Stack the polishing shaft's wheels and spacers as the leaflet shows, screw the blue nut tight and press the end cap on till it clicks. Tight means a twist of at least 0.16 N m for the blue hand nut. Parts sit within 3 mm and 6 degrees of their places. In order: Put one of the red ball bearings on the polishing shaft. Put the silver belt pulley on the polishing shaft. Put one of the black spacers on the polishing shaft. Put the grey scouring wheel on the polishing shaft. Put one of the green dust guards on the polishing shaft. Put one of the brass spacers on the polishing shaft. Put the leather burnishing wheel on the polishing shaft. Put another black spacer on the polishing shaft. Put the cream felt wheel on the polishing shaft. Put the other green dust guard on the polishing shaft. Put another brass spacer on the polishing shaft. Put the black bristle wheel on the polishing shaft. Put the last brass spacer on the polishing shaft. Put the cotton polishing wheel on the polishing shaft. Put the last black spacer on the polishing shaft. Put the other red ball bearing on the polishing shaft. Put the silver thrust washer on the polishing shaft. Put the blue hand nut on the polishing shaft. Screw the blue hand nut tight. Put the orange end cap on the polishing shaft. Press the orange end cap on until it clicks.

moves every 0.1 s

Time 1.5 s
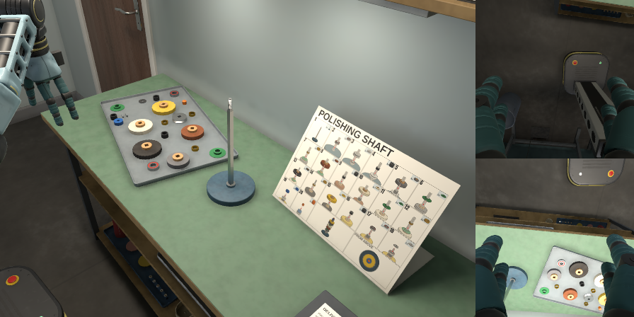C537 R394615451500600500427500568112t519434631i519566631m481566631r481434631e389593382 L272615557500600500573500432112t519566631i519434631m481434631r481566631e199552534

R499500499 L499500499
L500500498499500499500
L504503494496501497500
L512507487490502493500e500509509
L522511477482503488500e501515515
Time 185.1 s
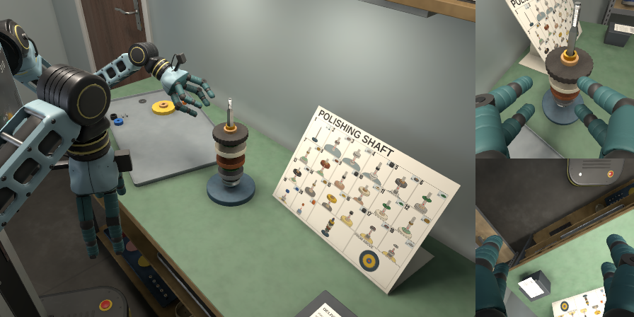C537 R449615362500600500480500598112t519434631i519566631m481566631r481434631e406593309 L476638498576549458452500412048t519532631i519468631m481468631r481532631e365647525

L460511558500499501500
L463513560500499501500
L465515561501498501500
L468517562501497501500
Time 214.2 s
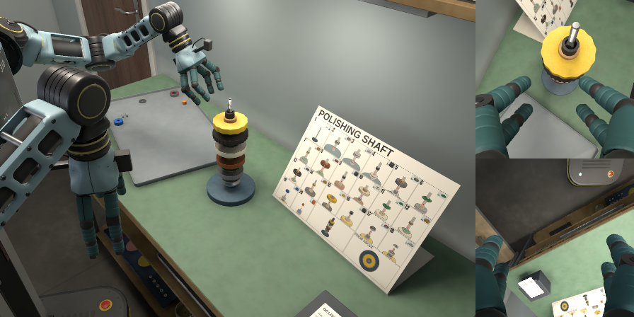C537 R449615362500600500480500598112t519434631i519566631m481566631r481434631e406593309 L480627495548584474452500412052t519534631i519466631m481465631r481535631e393617538

L462497562497497496500
L465499564497496495500
L470501567497494495500
L475503568497493494500
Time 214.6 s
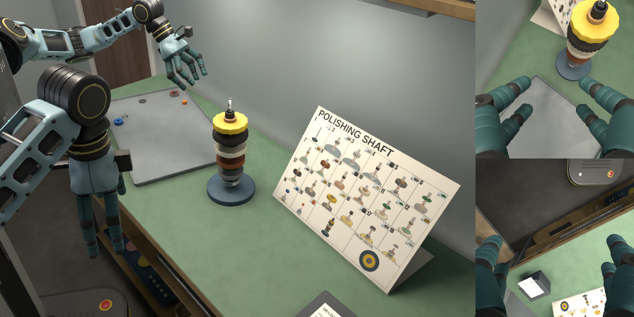C537 R449615362500600500480500598112t519434631i519566631m481566631r481434631e406593309 L468626516554580474456500410052t519534631i519466631m481465631r481535631e372615549

L480505569497491493500e442474518
L483507569497489492500e447472513
L486509568497487491500e455478507
L489510567498486491500e466498499
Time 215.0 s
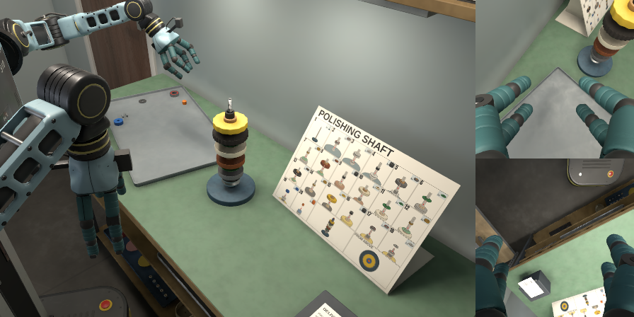C537 R449615362500600500480500598112t519434631i519566631m481566631r481434631e406593309 L462628540564573477467499405052t519534631i519466631m481465631r481535631e353607554

L489513567498485491500e475517493
L489516568499483491500e481528489
L486520568499481491500e483531487
L485523566500480491500e485529486
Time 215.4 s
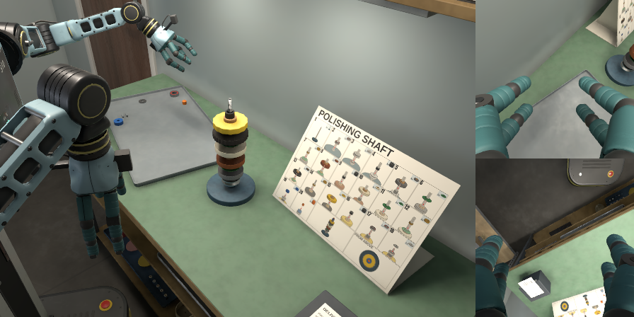C537 R449615362500600500480500598112t519434631i519566631m481566631r481434631e406593309 L459633563575565488485500401052t519534631i519466631m481465631r481535631e345614551

L482525564500479491500e486526486
L481527562501478492500
L479529560501477493500
L477531558501476494500
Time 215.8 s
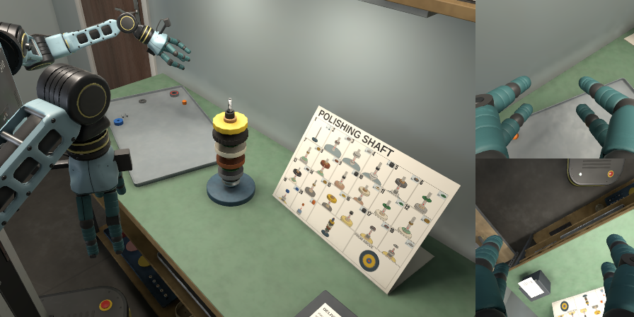C537 R449615362500600500480500598112t519434631i519566631m481566631r481434631e406593309 L453641585582557508509500400052t519534631i519466631m481465631r481535631e341622547

L476534556501476495500
L475537554502475495500
L476540552502475496500
L477542549502475497500
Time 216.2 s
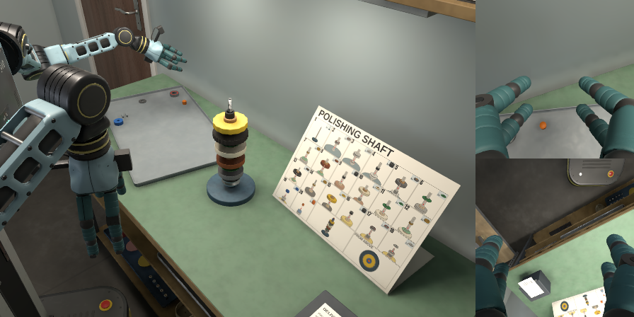C537 R449615362500600500480500598112t519434631i519566631m481566631r481434631e406593309 L445653605580552531536500407052t519534631i519466631m481465631r481535631e340628543

L478544547501475498500
L480547544501474499500
L482549540501474499500
L486550536501475500500
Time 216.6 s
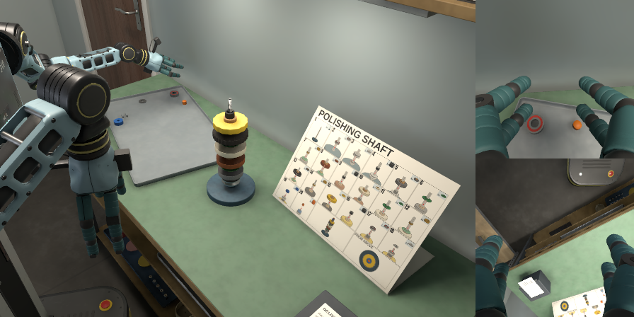C537 R449615362500600500480500598112t519434631i519566631m481566631r481434631e406593309 L437668622568550553561500421052t519534631i519466631m481465631r481535631e345635539

L490545528500479500500
L495538520500483501500
L499524510
hold
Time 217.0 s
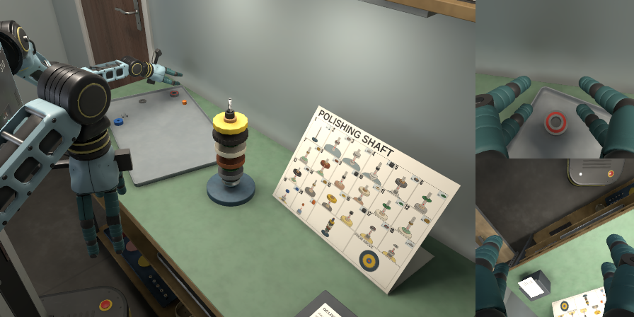C537 R449615362500600500480500598112t519434631i519566631m481566631r481434631e406593309 L434681631556550566576500436052t519534631i519466631m481465631r481535631e357639535

L502503499500498500500
hold
hold
hold
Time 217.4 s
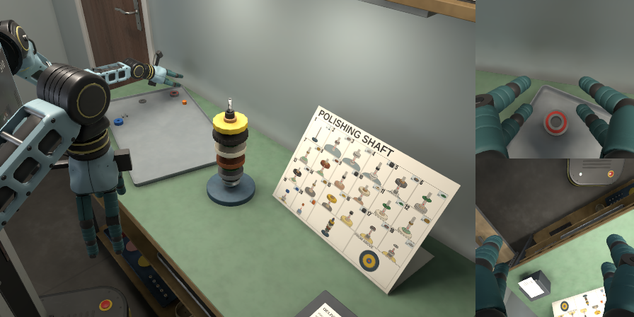C537 R449615362500600500480500598112t519434631i519566631m481566631r481434631e406593309 L434682631555550567578500437052t519534631i519466631m481465631r481535631e358640535

hold
hold
L500499498
L500499497
L500499498
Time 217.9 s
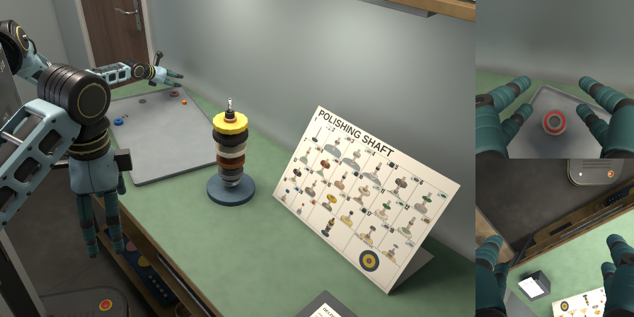C537 R449615362500600500480500598112t519434631i519566631m481566631r481434631e406593309 L435682631555550567578500437052t519534631i519466631m481465631r481535631e358640535

hold
hold
L499508499
L499518499
L500526499
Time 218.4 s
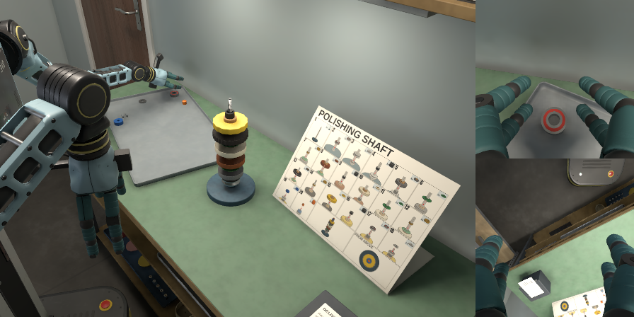C537 R449615362500600500480500598112t519434631i519566631m481566631r481434631e406593309 L435686631555550567578500437052t519534631i519466631m481465631r481535631e359640534

L500527500
L500523500
L498518499
L498511499
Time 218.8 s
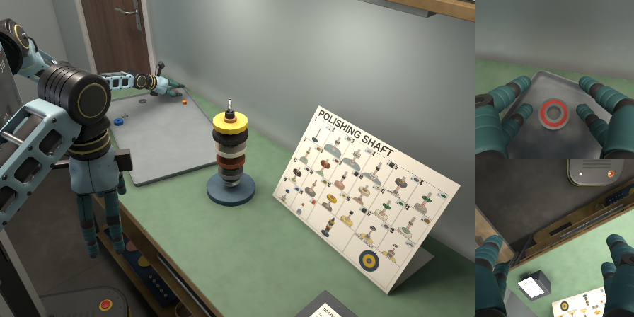C537 R449615362500600500480500598112t519434631i519566631m481566631r481434631e406593309 L435694631555550567578500437052t519534631i519466631m481465631r481535631e363639535

hold
hold
hold
Lt500494500i500506500m500506500r500494500
L499500500t500488500i500512500m500512500r500488500
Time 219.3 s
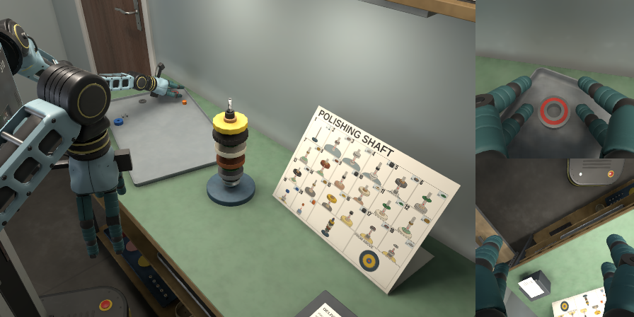C537 R449615362500600500480500598112t519434631i519566631m481566631r481434631e406593309 L435695631555550567578500437047t519531631i519468631m481467631r481533631e364638536

L499501500t500495500i500505500m500505500r500495500
Lt500496499i500507499m500507499r500493499
L499501499t500492498i500512497m500512497r500487497
L499500499t500491498i500513497m500513497r500486497
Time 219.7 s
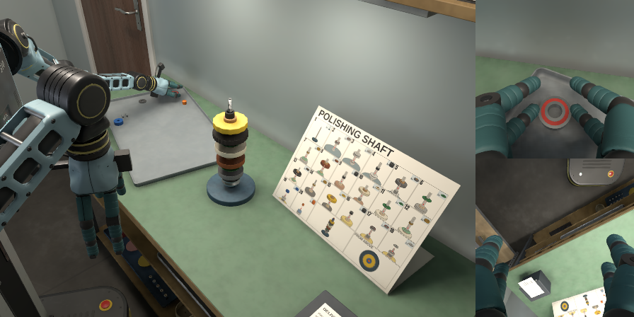C537 R449615362500600500480500598112t519434631i519566631m481566631r481434631e406593309 L435695631555550567578500437026t519522630i519479630m481475631r481526631e364638536

L499496499i500510497m500512497r500487497
L499492499
L499485500t500504502i500493503m500503501r500497501
L500478498t500505502i500492503r500497500
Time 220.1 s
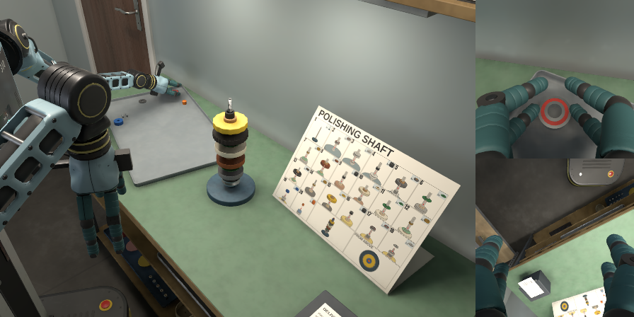C537 R449615362500600500480500598112t519434631i519566631m481566631r481434631e406593309 L435692631555550567578500437021t519520630i519483630m481474631r481526632e363639535

L504469493r500496500
L509461486500499500500m500505500r500495500e490512487
L514454476500498500500m500506499r500494499e493516482
L518450468r500494499e496516479
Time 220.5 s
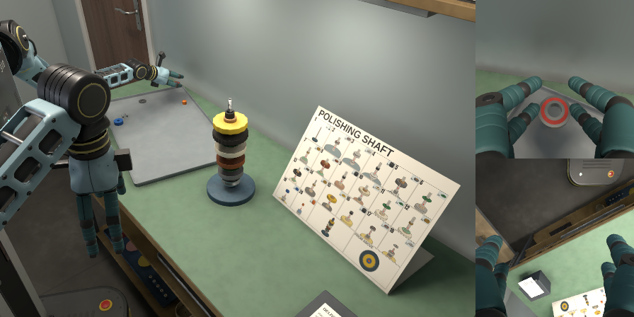C537 R449615362500600500480500598112t519434631i519566631m481566631r481434631e406593309 L438681627554551567578500437028t519522631i519478631m481474632r481526632e359643531

L520450460m500507498r500493498e498516478
L521452455501501499500
L521456450501503499500m500508498r500492498
L521459446500506499500
